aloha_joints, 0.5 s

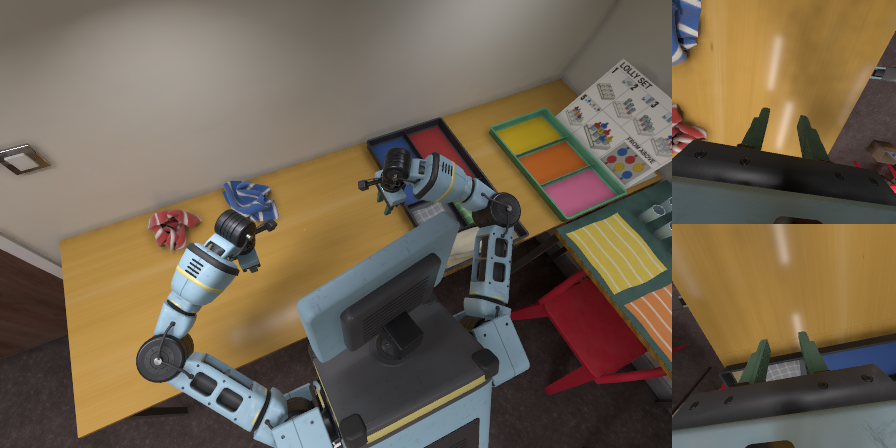R joints 144 39 -88 91 -74 104 -36, 540 -212 1001, 0 0 -100, 100 0 0, 40. L joints 145 43 -87 96 -72 106 -34, 514 231 1011, 0 0 -100, -100 0 0, 40. Torso joints 297. Base. Camera 100 190 1943, 41 -22 -89, -40 -92 4
[2.536, 0.754, -1.515, 1.681, -1.260, 1.846, -0.597, 0.36, 2.511, 0.673, -1.535, 1.583, -1.291, 1.812, -0.624, 0.37, 0.297, 0.000, 0.000, 0.000]

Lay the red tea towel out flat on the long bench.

[2.536, 0.755, -1.515, 1.682, -1.259, 1.845, -0.597, 0.36, 2.512, 0.673, -1.535, 1.584, -1.291, 1.812, -0.623, 0.37, 0.297, 0.010, 0.088, 0.000]
